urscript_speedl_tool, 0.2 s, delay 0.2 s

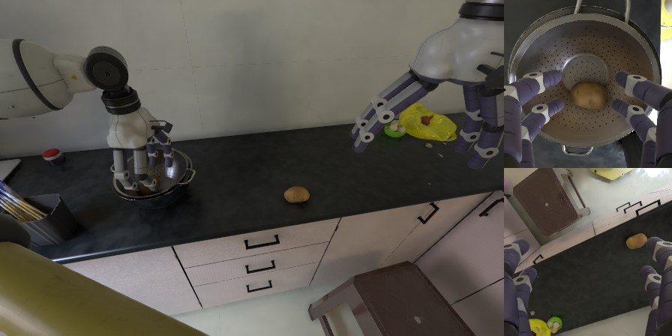R 370 273 398, 0 100 0, -97 0 25, 202, tips 29 -117 235, 29 116 235, -29 116 235, -29 -116 235. L -340 483 529, 1 100 0, -7 0 -100, 93, tips 29 59 234, 29 -60 234, -29 -60 234, -29 60 234. Camera 1454, 0 66 75, 100 0 0

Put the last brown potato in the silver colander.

speedl(in_tool([0.000, 0.000, 0.000, 0.00, 0.00, 0.00]), a=5) # right
rq_move(0) # right
set_thumb([0.000, 0.000, 0.000]) # right
set_index([0.000, 0.000, 0.000]) # right
set_middle([0.000, 0.000, 0.000]) # right
set_ring([0.000, 0.000, 0.000]) # right
speedl(in_tool([-0.005, 0.000, -0.167, 0.00, 0.00, 0.00]), a=5) # left
rq_move(136) # left
set_thumb([0.000, 0.000, 0.000]) # left
set_index([0.000, 0.000, 0.000]) # left
set_middle([0.000, 0.000, 0.000]) # left
set_ring([0.000, 0.000, 0.000]) # left
